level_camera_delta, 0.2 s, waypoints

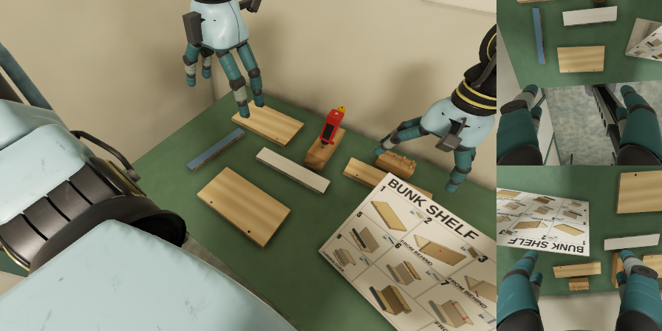R 326 333 266, 0 100 0, -75 0 66, 112, tips 19 -66 131, 19 66 131, -19 66 131, -19 -66 131. L -44 223 340, 0 100 0, 75 0 -66, 112, tips 19 66 131, 19 -66 131, -19 -66 131, -19 66 131. Base. Head 42 52. Camera 669, 0 79 61, 100 0 0

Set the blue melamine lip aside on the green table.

R499500501 L499500501500500500500 B473551514
